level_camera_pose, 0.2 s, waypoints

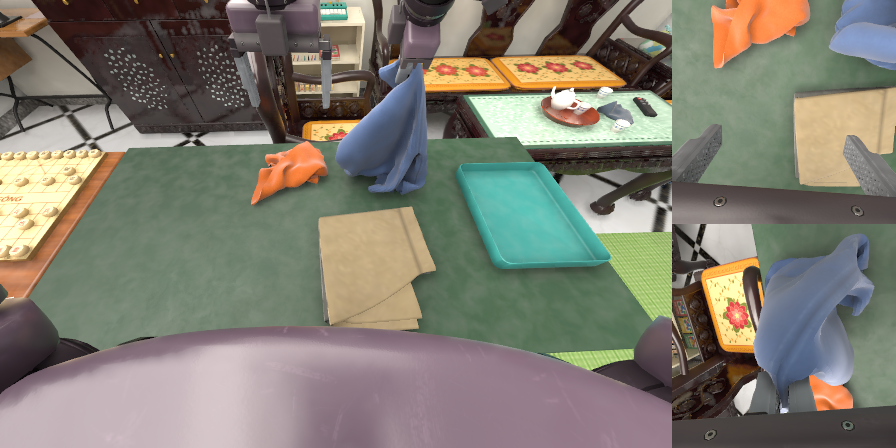R 130 217 490, 1 90 44, -3 44 -90, 6. L -77 207 381, 0 100 0, 100 0 -4, 110. Base. Head 2 58. Camera 1301, 0 85 53, 100 0 0
R532554372501590544497544410006 L481552345500600500600500496110 B500500500 E500500

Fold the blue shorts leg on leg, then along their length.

R533548370501589546497546411006
